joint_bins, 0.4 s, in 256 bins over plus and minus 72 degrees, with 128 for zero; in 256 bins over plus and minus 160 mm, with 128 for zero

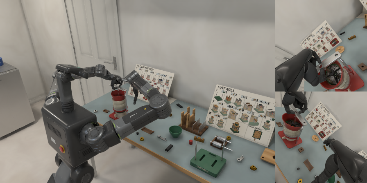R joints 115 30 -90 103 -98 72 -127, 489 -25 271, -2 1 -100, 91 42 -1, 96, tips 13 -27 114, 21 122 114, 4 122 115, -13 123 111, -29 119 91. L joints 111 55 -90 112 65 -77 61, 529 226 258, 14 1 -99, -99 -2 -15, 10, tips 17 -28 107, 18 -63 109, 6 -45 62, -10 -43 56, -22 -42 51. Torso joints 265. Base. Camera -407 -965 991, 61 64 -46, 70 -71 -6

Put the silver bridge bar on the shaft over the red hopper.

128 128 128 128 128 128 128 255 128 128 128 128 128 128 128 128 128 128 128 128 128 128 128 126 130 129 129 129 132 127 0 128 128 128 128 128 128 128 128 128 128 128 128 128 128 128 128 128 128 128
